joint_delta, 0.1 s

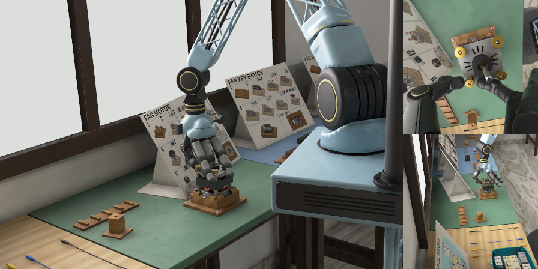R joints 49 40 28 119 -38 30 -139, 566 -245 918, 0 0 -100, -83 56 0, 24, tips 0 -25 158, 30 125 157, 0 22 160, -30 121 160. Torso joints 580. Base. Camera -184 1257 1524, 42 -86 -29, -90 -42 -6

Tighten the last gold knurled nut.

R500500500500500500500490t500504500i500500500m500496500r500503497 B500500500
